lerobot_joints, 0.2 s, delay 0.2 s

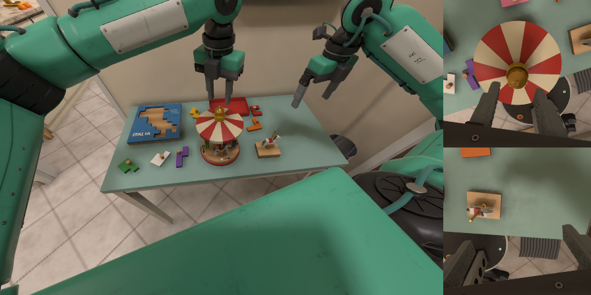R joints 67 84 -38 125 -74 115 -136, 385 -431 239, 0 0 -100, 0 -100 0, 110. L joints 103 -4 -78 85 103 -102 46, 469 -159 259, 0 0 -100, -72 -70 0, 42. Torso joints 515. Camera 123 -30 517, 55 -22 -81, -37 -93 0
{"right_j1.pos": 67.3, "right_j2.pos": 83.6, "right_j3.pos": -38.2, "right_j4.pos": 125.2, "right_j5.pos": -74.3, "right_j6.pos": 115.0, "right_j7.pos": -136.0, "right_grip.pos": 100, "left_j1.pos": 103.5, "left_j2.pos": -3.7, "left_j3.pos": -78.4, "left_j4.pos": 85.3, "left_j5.pos": 102.6, "left_j6.pos": -101.6, "left_j7.pos": 46.0, "left_grip.pos": 38, "t1.pos": 514.9}

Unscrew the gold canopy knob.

{"right_j1.pos": 67.4, "right_j2.pos": 83.6, "right_j3.pos": -38.2, "right_j4.pos": 125.2, "right_j5.pos": -74.3, "right_j6.pos": 115.1, "right_j7.pos": -136.0, "right_grip.pos": 100, "left_j1.pos": 101.8, "left_j2.pos": -3.3, "left_j3.pos": -79.4, "left_j4.pos": 86.6, "left_j5.pos": 101.2, "left_j6.pos": -100.3, "left_j7.pos": 46.2, "left_grip.pos": 38, "t1.pos": 514.8}
